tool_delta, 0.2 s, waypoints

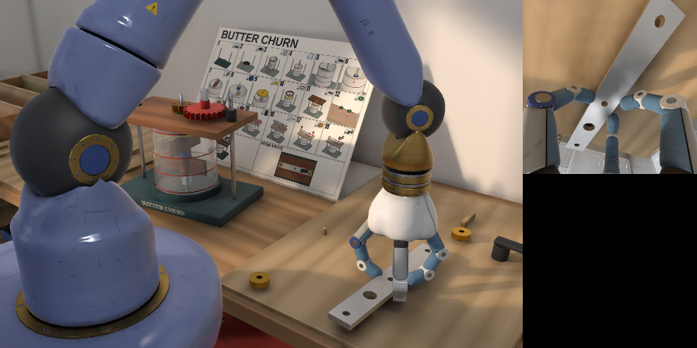R 177 453 665, 0 100 0, 73 0 -68, 34, tips 0 -30 133, 16 15 130, -17 15 129. Base. Camera 475, -1 39 92, 100 1 0

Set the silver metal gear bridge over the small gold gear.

R500500493500500500485t500511495i497492497m503493497
